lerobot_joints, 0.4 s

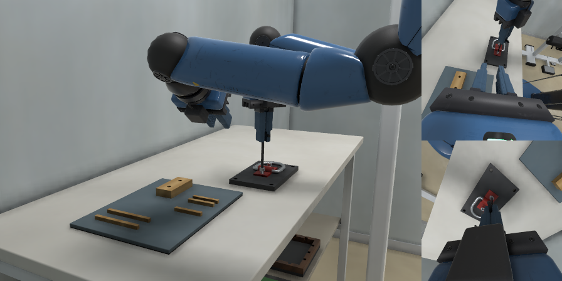R joints -8 16 90 0 -106 -127, 529 -155 953, 0 0 -100, 71 70 0, 5. L joints -1 21 77 55 -94 97, 566 27 1021, 0 -82 -57, -100 0 0, 24. Torso joints 801. Camera 240 760 1159, 42 -88 -22, -91 -43 0
{"right_j1.pos": -7.8, "right_j2.pos": 16.1, "right_j3.pos": 89.6, "right_j4.pos": -0.3, "right_j5.pos": -105.6, "right_j6.pos": -126.8, "right_grip.pos": 6, "left_j1.pos": -0.7, "left_j2.pos": 21.4, "left_j3.pos": 76.9, "left_j4.pos": 55.3, "left_j5.pos": -94.4, "left_j6.pos": 97.3, "left_grip.pos": 25, "t1.pos": 801.0}

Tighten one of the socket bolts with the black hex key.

{"right_j1.pos": -7.9, "right_j2.pos": 16.2, "right_j3.pos": 89.5, "right_j4.pos": -0.2, "right_j5.pos": -105.8, "right_j6.pos": -109.5, "right_grip.pos": 0, "left_j1.pos": -0.6, "left_j2.pos": 21.3, "left_j3.pos": 76.9, "left_j4.pos": 55.3, "left_j5.pos": -94.4, "left_j6.pos": 97.3, "left_grip.pos": 25, "t1.pos": 801.1}
